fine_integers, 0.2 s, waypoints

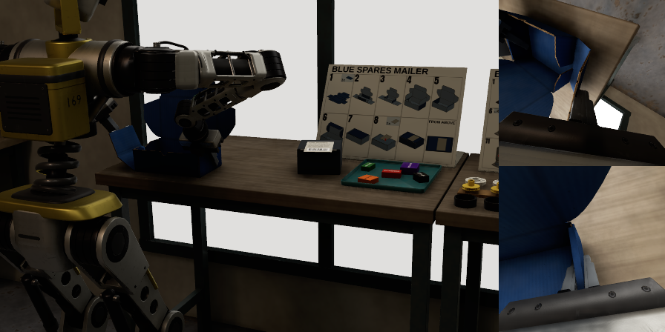R 486 -107 27, 61 0 -79, 1 -100 0, 9. L 461 196 89, 31 -49 -82, -2 85 -52, 0. Base. Camera -1204 -1031 541, 87 41 -27, 42 -91 -3
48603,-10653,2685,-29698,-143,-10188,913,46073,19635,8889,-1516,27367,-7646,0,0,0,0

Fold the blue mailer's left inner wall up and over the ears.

48583,-10351,2605,-29645,-110,-10123,0,45937,16605,10146,-1248,27479,-5823,26,-15,-2,-2
